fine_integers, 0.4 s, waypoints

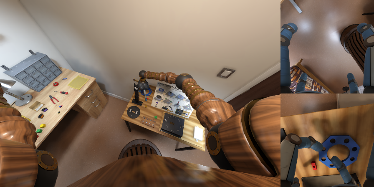R 754 -122 40, 0 0 -100, 16 -99 0, 37, tips 0 -28 163, 146 0 158, 0 29 163, -146 0 157. L 0 673 421, 0 -1 -100, 95 -32 1, 195, tips 0 110 179, 110 0 179, 0 -110 179, -110 0 179. Base. Camera 106 -6 987, 54 -7 -84, -13 -99 0
75447,-12179,4039,31311,2484,-40,3737,0,-2836,16293,14556,2,15779,6,2861,16266,-14592,2,15737,1,67327,42092,25472,18257,-3,19540,0,10976,17883,10985,0,17878,0,-10984,17878,-10984,0,17878,0,0,0

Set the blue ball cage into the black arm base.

75698,-11809,1039,31313,2594,-6,3704,0,-2824,16286,14625,2,15797,6,2799,16303,-14546,2,15719,62,67361,42077,25473,18253,-10,19540,0,10979,17881,10986,0,17877,0,-10986,17877,-10986,0,17877,-7,5,7
